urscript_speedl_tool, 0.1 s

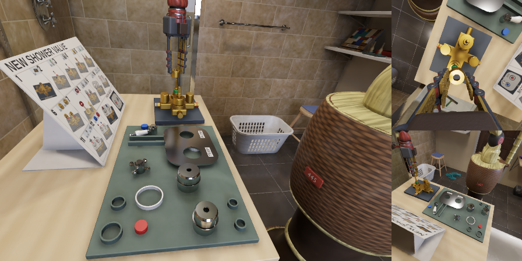R -66 195 814, 0 100 -1, -80 -1 -60, 37. Camera 372, 4 51 86, 100 -8 0

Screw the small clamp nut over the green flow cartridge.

speedl(in_tool([-0.003, -0.009, 0.002, 0.00, 0.00, 0.00]), a=5)
rq_move(195)
